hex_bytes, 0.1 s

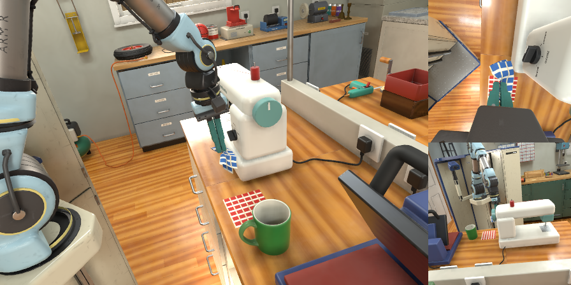R -32 373 615, 10 99 2, 96 -10 26, 2. Camera 525, -7 50 86, 99 13 0

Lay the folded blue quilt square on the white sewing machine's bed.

9287E77F77757FF800FFF
